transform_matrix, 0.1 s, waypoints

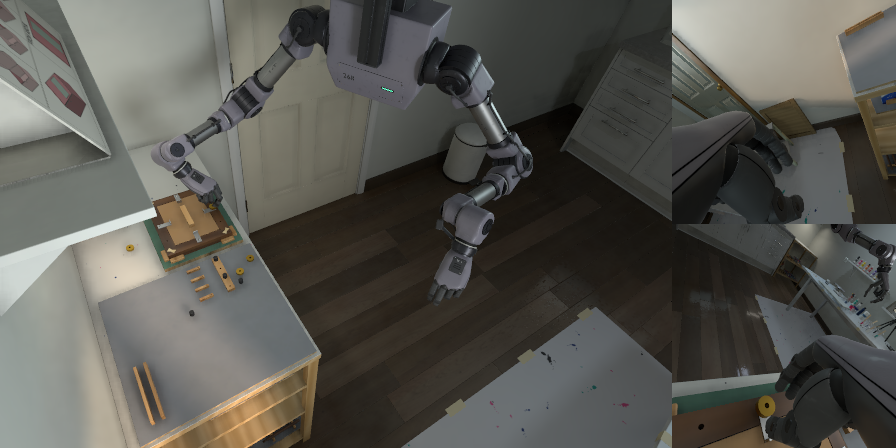R 364 -421 86, 0 3 -100, -28 96 3, 28, tips 15 25 124, 22 69 125, 5 69 125, -11 40 66, -27 38 60. L 401 401 202, 0 -1 -100, -100 1 0, 34, tips 15 -23 124, 23 -71 125, 5 -71 125, -11 -40 66, -27 -38 60. Base. Camera 1126 389 1142, -63 -26 -73, -46 88 8
right matrix: -0.959 -0.282 -0.004 0.364 -0.282 0.959 0.035 -0.421 -0.006 0.034 -0.999 0.086; gripper: 0.028; thumb: 0.015 0.025 0.124; index: 0.022 0.069 0.125; middle: 0.005 0.069 0.125; ring: -0.011 0.040 0.066; little: -0.027 0.038 0.060
left matrix: -0.006 -1.000 0.005 0.401 -1.000 0.006 -0.007 0.401 0.007 -0.005 -1.000 0.202; gripper: 0.034; thumb: 0.015 -0.023 0.124; index: 0.023 -0.071 0.125; middle: 0.005 -0.071 0.125; ring: -0.011 -0.040 0.066; little: -0.027 -0.038 0.060
base: 0.000 0.000 0.000

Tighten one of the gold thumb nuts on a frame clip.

right matrix: -0.942 -0.337 -0.015 0.357 -0.337 0.941 0.031 -0.419 0.004 0.035 -0.999 0.079; gripper: 0.029; index: 0.023 0.068 0.125; middle: 0.005 0.068 0.125; ring: -0.011 0.039 0.066
left matrix: -0.020 -1.000 0.011 0.402 -1.000 0.020 -0.003 0.401 0.003 -0.011 -1.000 0.202; middle: 0.005 -0.071 0.124; little: -0.027 -0.038 0.059
